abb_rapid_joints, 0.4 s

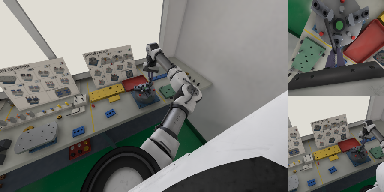R joints 68 88 -78 71 84 -101 -138, 761 -343 1000, 0 0 -100, 64 77 0, 7. Torso joints 685. Base. Head -26 49. Camera 241 -34 1474, 60 -29 -75, -44 -90 0
MoveAbsJ [68.1,87.8,-77.8,71.1,84.0,-101.0,-138.3], vmax, fine, tool0;
g_MoveTo 7.3;
Set_torso [685.1];
Set_base [0.0,0.0,0.0];
Set_head [-25.8,48.6];

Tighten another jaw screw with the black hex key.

MoveAbsJ [68.2,87.3,-77.8,71.2,83.5,-100.7,-135.2], vmax, fine, tool0;
g_MoveTo 0.3;
